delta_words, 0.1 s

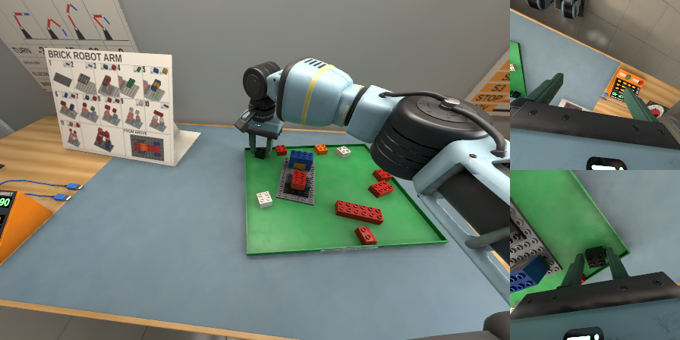R 18 343 423, 0 100 0, -92 0 40, 41. L -364 49 59, 0 100 0, -100 0 -9, 110. Base. Head -5 45. Camera 368, 0 71 70, 100 0 0

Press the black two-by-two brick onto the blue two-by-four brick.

R down 2 tipaway 0 close 40 L right 0 B500500500
